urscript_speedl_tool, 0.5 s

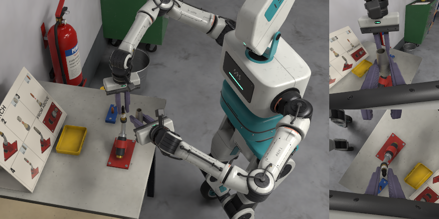R -121 1302 1207, 0 100 0, -94 0 -33, 20. L -61 1229 1101, -45 42 79, 87 0 50, 26. Base. Camera 1516, 2 73 68, 100 -3 0

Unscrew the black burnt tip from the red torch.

speedl(in_tool([0.000, -0.001, 0.001, 0.01, 0.00, -0.57]), a=5) # right
rq_move(254) # right
speedl(in_tool([0.000, 0.000, 0.000, 0.00, 0.00, 0.00]), a=5) # left
rq_move(255) # left
set_base([0.000, 0.000, 0.000])
